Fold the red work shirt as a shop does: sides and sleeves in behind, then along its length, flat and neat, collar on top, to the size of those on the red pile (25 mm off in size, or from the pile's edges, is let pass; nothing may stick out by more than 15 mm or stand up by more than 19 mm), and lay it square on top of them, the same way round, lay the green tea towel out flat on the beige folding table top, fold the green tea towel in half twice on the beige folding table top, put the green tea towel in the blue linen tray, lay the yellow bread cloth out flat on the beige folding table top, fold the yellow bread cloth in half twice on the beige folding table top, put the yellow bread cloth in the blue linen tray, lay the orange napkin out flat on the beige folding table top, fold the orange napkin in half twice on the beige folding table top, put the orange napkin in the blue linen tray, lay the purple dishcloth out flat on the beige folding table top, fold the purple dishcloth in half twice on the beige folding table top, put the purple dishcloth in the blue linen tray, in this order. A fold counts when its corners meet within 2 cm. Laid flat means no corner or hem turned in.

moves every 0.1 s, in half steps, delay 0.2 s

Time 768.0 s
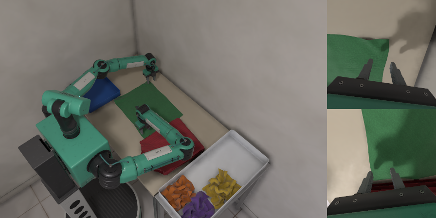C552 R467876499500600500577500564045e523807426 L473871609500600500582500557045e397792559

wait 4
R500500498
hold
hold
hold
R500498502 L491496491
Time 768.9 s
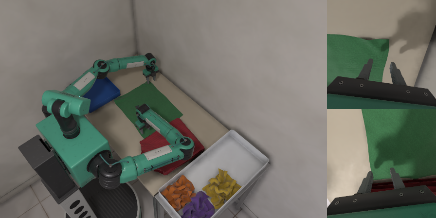C552 R467875499500600500576500564045e523807426 L473871609500600500582500557045e397792559

R505496505 L482494486
R512492511 L466490476500498500500
R516490516 L453488466
R521488521 L440488458500496500500
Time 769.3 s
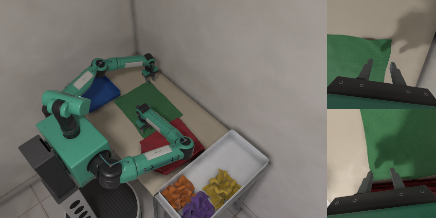C552 R468875500500600500576500564045e523807427 L471871607500600500582500558045e394791560

R524486525 L431486451500496500500
R526486527 L427486449500496500500
R528486526 L426486447500496500500
R530484526 L428486447498496500500e427472512
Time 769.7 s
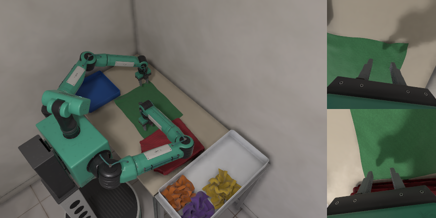C552 R472873505500600500576500564045e523805428 L458868598500600500580500560045e377783567

R528484526 L428486447498496500500
R528486526 L426486445
R526488525 L426486447500496500500
R528486526 L427486449500496500500
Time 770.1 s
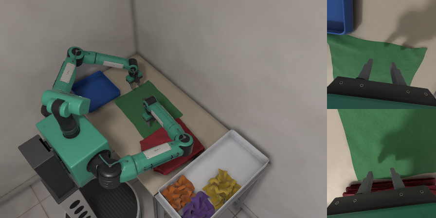C552 R479870512500600500576500564045e522803430 L441866587501600500578499562045e355776570

R532488530 L427486449498496502500
R543490533 L427492449498496502500e437492495
R555492535 L427498451
R566496539 L427504451e428520492
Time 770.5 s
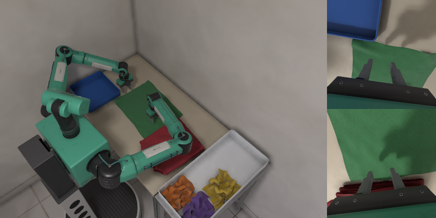C552 R485868518500600500576500564045e521802432 L428864578500600500577500564045e343774570

R570498543 L427506453
R575500544 L427508451
R577500544 L429508453
R576506540 L436516458
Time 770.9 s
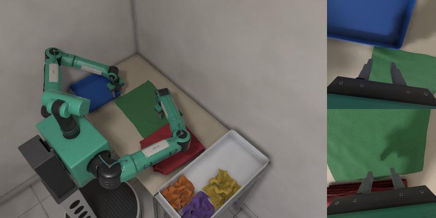C552 R500868528499600500576501564045e518802437 L411865567500600500576500565045e323777567

R573510534 L445526467
R566516527 L461534479e469532492
R555516521 L474536489
R540514513 L485530496
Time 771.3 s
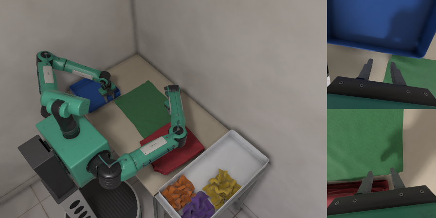C552 R516870536499600500577501564045e514802443 L399870561500600500576500564045e312782564

R525512505500500498500 L494522497
R510504501
hold
R501498496
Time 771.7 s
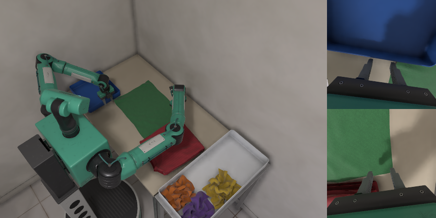C552 R522872538500600499576501565045e511803446 L397876560500600500576500565045e311784564

L500498498
hold
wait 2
L502500498
hold
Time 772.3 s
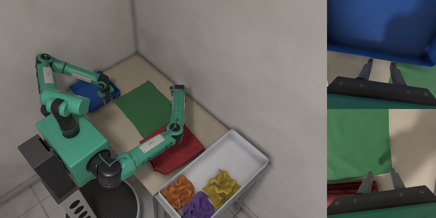C552 R522872538500600500576500565045e511803446 L397876560500600500576500565045e311784564

L502498498
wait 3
L500498498
L498498500
L496498503
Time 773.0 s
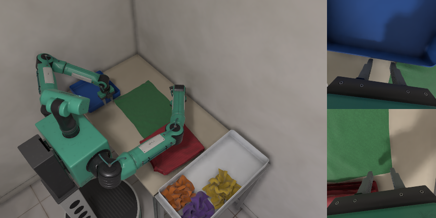C552 R522872538500600500576500564045e511803446 L397876561500600500576500565045e312784564

L495498505
L495498505
L493498505
L493498505
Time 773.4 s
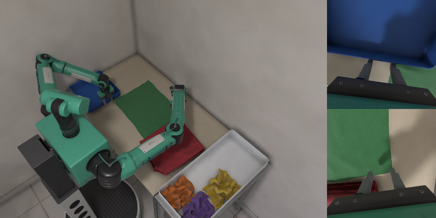C552 R522872538500600500576500564045e511803446 L397876562500600500576500565045e311785564

L493500505
L493500505
L493498505
L493498507
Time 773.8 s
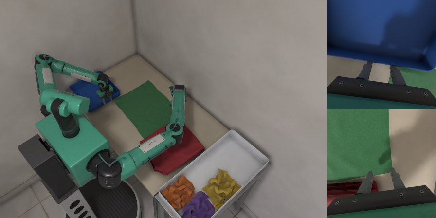C552 R522872538500600500576500564045e511803446 L395876563500600500576500565045e309785563

L493498507
L493498505
L494498503
hold
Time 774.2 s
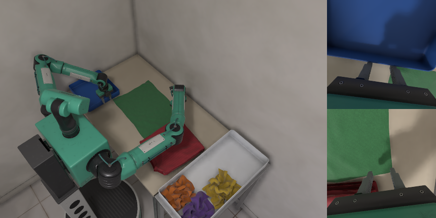C552 R522872538500600500576500564045e511803446 L394876565500600500576500565045e308785562

hold
hold
L501494496500500500503
R499496496500500500503 L505488493500500500497
R501496496 L511476490
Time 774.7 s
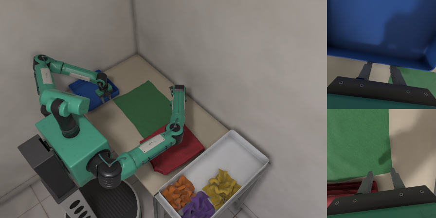C552 R522872538500600500576500564045e511803446 L393876565500600500576500565045e307785562

R501498496502500500494 L516468488
R502500498 L527464494
R504500497 L541466505502502500497
R502500498500502500500 L556478523500502500507
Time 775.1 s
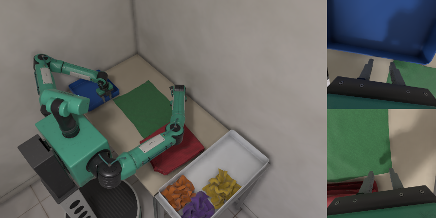C552 R522872538500600500576500564040e511803446 L396871564500600500576500565042e308784563

R501500496 L570488539500502500500e576484526
R501500496500504500500 L578496552500502500500
R501500496500504500497 L580500556
R501500496500502500507 L579502558502502500500
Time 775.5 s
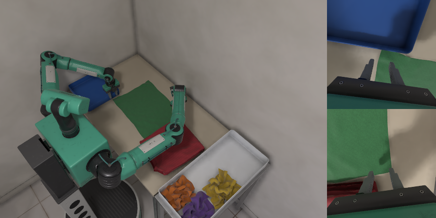C552 R523873538500600500578500563040e511803446 L411868572500600500577500563039e323781568

R501500496500502500500 L579500558502504500503
L581498558e588502510
R501500496500504500500 L581500558502504498494
R501500496 L581500558
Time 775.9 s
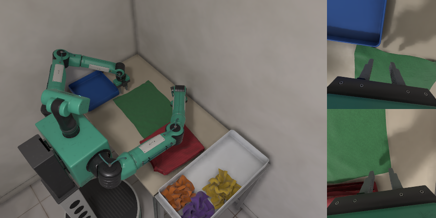C552 R523873538500600500579500562037e511803446 L425868583500600500578501562042e336781570

R501500496 L579502558500502500500
R499502496500502500503 L577506558
R501504496 L574508556e599522488
R499504494500500500496 L572510555
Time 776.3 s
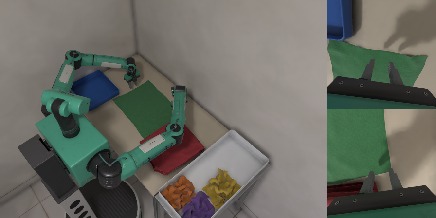C552 R524874538500600500580500560040e511804446 L444869597500600499580501561036e359785571

R499504494 L570510553
R499506494 L566514554
R501508496 L559516548
R501512496 L541522535
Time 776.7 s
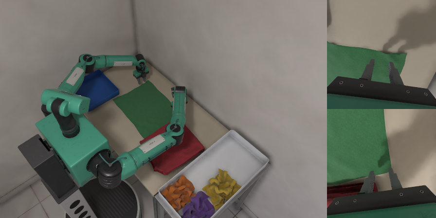C552 R524875537500600500580500560036e511804446 L458872607500600499580501561036e375789568

R499514496 L525524521
R497514496 L509526509
R498514498 L502524502
R500510498 L498516498
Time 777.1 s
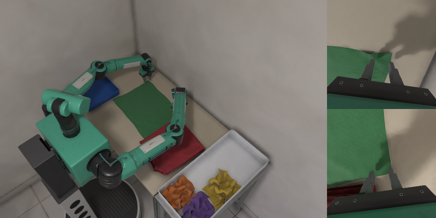C552 R524878537500600500580500560036e510805446 L466877615500600499580501561036e392797561

R500504498 L497510496
R499500496
hold
hold
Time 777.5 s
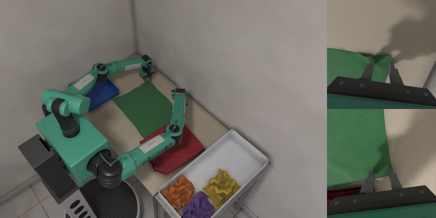C552 R524880537500600500580500560036e510807446 L466881615500600499580500561036e395800559

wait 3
L495494493
R499496496
hold
hold
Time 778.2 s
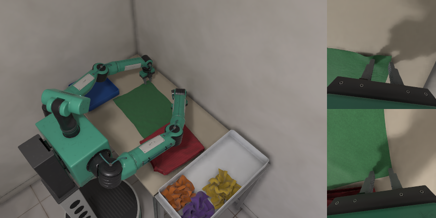C552 R524880537500600500580500560036e510807446 L466880615500600500580500561036e394800560

hold
L497498496
R497500496 L497500496
R497504496 L497502496
R499504496 L499504494
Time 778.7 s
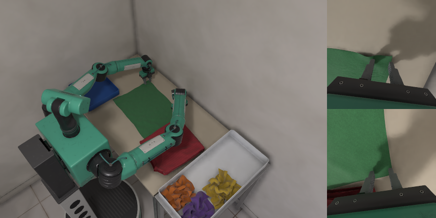C552 R524880537500600500580500560036e510807446 L466880615500600500580500561036e394800560

R499504496 L497502496
R500504498 L497502496
R498504498 L497502496
R497504496 L497502496
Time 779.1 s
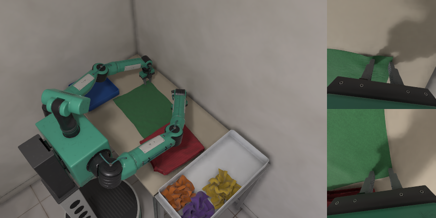C552 R524882537500600500580500560036e510807446 L466882615500600500580500561036e394800559

R499504496 L497502496
R499504496 L499502494
R499504496 L499502494
L497504496
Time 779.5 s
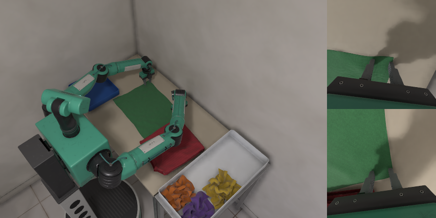C552 R524883537500600500580500560036e509808447 L466883615500600500580500561036e394801559

R497504496500500500496 L497504496500500500495
L495504495
R495506495500500500495 L495504493500500500496
R495504493 L493504493
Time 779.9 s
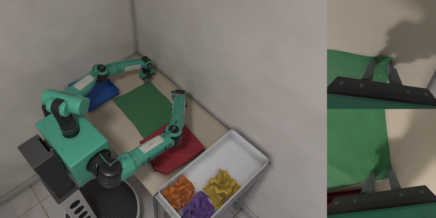C552 R524883537500600500580500560032e509808447 L466883614500600500579500561031e395801559

R495504493500500500495 L493504493500500500495
R495504493 L493502493
R495504495500500500496 L493502493500502500495
R495504493 L493504493
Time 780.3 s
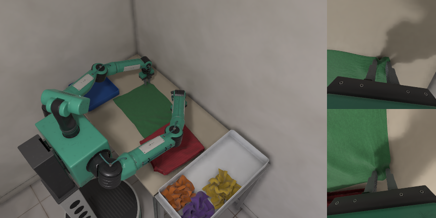C552 R523883536501600500580500560022e510808446 L465883614500600500579500561023e393801560

R495506493500500500495 L493504493500500500496
R495504493 L491502493
R495504493500500500496 L493502493500500502495
L493504493
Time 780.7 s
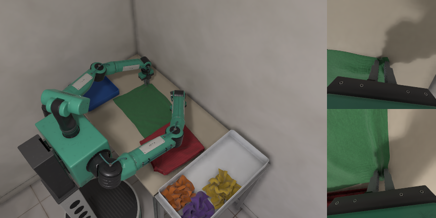C552 R522883536501600500580499560013e510808445 L464883613501600500580499560014e391800561

R497504492500500500497 L493504493500500500497
R495504493 L493504493
R495506493500500500495 L493504493
R495504493 L493504493
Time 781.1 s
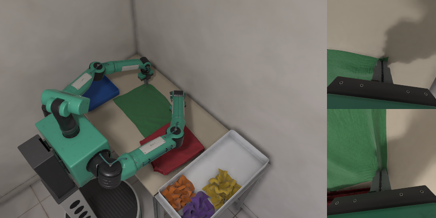C552 R521883535501600500580499560003e511808444 L463883612501600500580499560003e389799562

L493504495
hold
L495504497
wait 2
R495500493 L493500495
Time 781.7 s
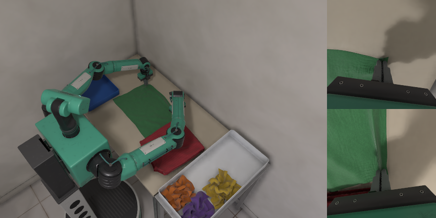C552 R521883535501600500580499560002e512808443 L463883612501600500580499560003e388799563

R493496491 L489494491
R488484485 L484484486
R481472482 L479472483502500500500
R475464479502502498500 L475462479504500497500
R472460475 L473460477
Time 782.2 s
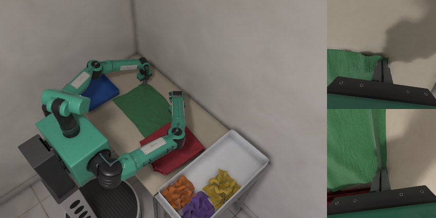C552 R519881533501600500580499560002e514806441 L461881610500600500580500560003e382796565

R472460475502500498500 L473460477502500498500
R474462475502500498500 L473462477502500498500
R474462475502500498500 L471460480
R472460475502500500500 L471460480502500498500
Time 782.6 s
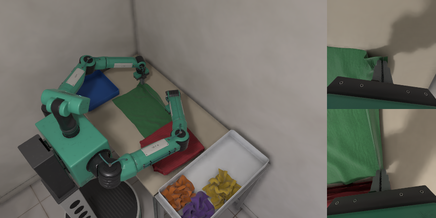C552 R514874529503600501580497560002e518803436 L456874607502600502580497560003e374790568

R472460475502500500500 L473460477
R474460475502500498500 L472460475502500498500
R474460475502500498500 L472458475
R472462475502500498500 L471460478502500498500
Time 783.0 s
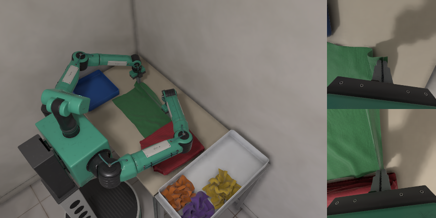C552 R508865524504600503580495560002e522798431 L450866602504600503580495560003e361784571

R470464476 L471464478502500498500
R470470474502500498500 L471468478504500497500
R466478472503500495500 L468474474505500495500
R464484471507500493500 L464480473505498493500
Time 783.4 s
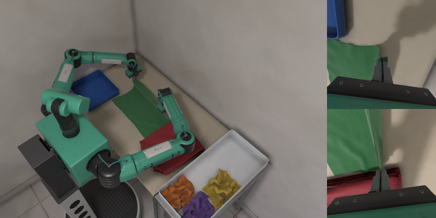C552 R503859520506600505580493560002e524795428 L444859598506600505580492560003e354780571

R461490467507500491500 L462490471507498491500
R461496467507500491500 L461498469507500491500
R461506467507500491500 L462504471509500491500e451498495
R465512468507500491500 L464510473509500493500
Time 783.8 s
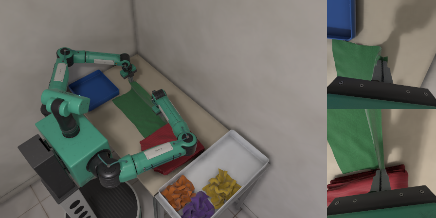C552 R495855515510599509579486560002e526793425 L437855593511599509579486560003e342778571

R468522470507500491500 L466520474507500493500
R468526474507500493500 L468528476505500493500
R470532476505500493500 L469532478505500493500
R472534475505502493500 L471534478507500493500
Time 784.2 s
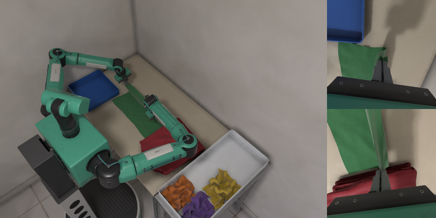C552 R487858509517598514578478559002e527794423 L430858588517597515578478559003e331779569

R472536474507500493500 L471538478507500493500
R474536473507500493500 L471536478505500493500
R474536475505500493500 L471538480505500493500
R472536475505500493500 L471536482507500493500
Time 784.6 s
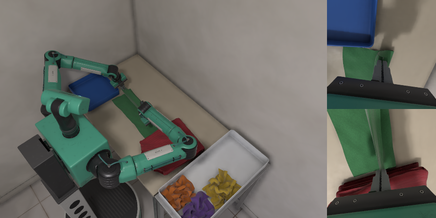C552 R481865504522596518577472557002e527798422 L424865583522596519576471558003e323783568

R477532479505500493500 L473534481507500495500
R481528480505500493500 L477526483505500495500
R486520486 L484518488
R491512491 L489512493
